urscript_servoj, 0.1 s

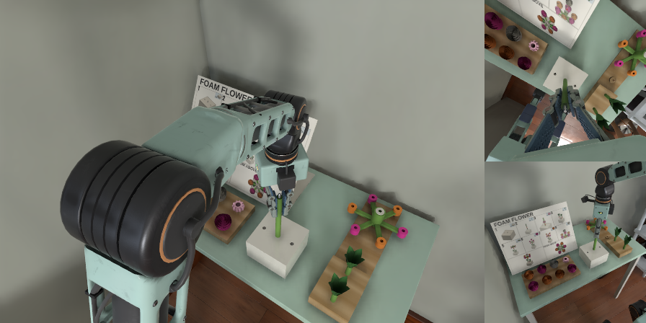R joints -5 16 3 104 -1 61 142, 477 64 201, 0 0 -100, 73 -68 0, 12. Torso joints 230. Base. Camera 84 -157 842, 53 43 -73, 58 -81 -6
servoj([-0.0941, 0.2705, 0.0586, 1.8096, -0.0186, 1.0629, 2.4846])
rq_move(232)
set_torso([0.230])
set_base([0.000, 0.000, 0.0000])

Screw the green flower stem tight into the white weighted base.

servoj([-0.1444, 0.2693, -0.0009, 1.8080, -0.0001, 1.0654, 2.8399])
rq_move(255)
